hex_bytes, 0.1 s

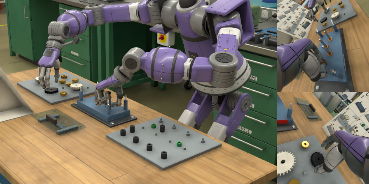R -345 609 1762, 0 100 -1, -35 -1 -94, 67, tips 15 6 124, 24 88 126, 6 88 125, -10 41 66. L -98 620 1532, -1 100 0, 90 1 -44, 6, tips 18 -32 107, 18 -61 108, 7 -45 63, -10 -43 56. Base. Camera 662, 0 34 94, 100 -1 0

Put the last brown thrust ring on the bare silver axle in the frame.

8008008008008008004EC80080080080080080080080080080080080080080081E800800800FFF800800800800800800800800800800800800800800800
